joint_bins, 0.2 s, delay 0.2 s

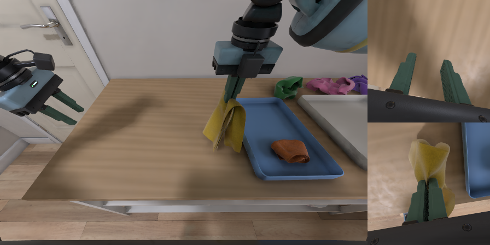R joints 144 30 -83 99 108 -103 70, 499 -119 949, 0 0 -100, 3 -100 0, 3. L joints 141 70 -87 113 106 -87 -47, 491 318 892, 13 -26 -96, -99 0 -14, 36. Torso joints 247. Base. Head 0 49. Camera 240 0 1144, 66 0 -75, 0 -100 0

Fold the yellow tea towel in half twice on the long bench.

126 124 126 128 125 129 131 10 128 128 128 128 128 128 128 83 128 128 128 128 128 128
